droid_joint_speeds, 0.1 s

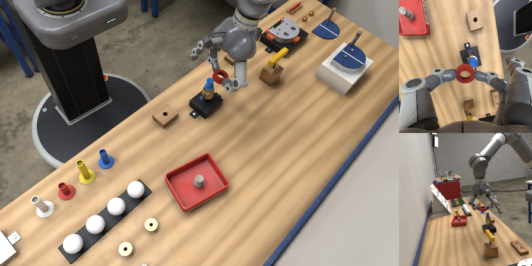R joints 4 31 39 96 -53 84 -145, 554 186 153, -5 -19 -98, -97 25 0, 34, tips 0 -31 158, 30 95 176, 0 27 160, -30 96 176. Torso joints 679. Camera 904 -278 809, -33 40 -86, 66 75 9

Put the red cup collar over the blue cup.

[0.04, -0.12, 0.06, 0.29, 0.01, -0.18, -0.07, 0.87, 0.000, 0.000, 0.000, 0.000, 0.000, 0.000, 0.000, 0.000, 0.000, 0.000, 0.000, 0.000, -0.001]
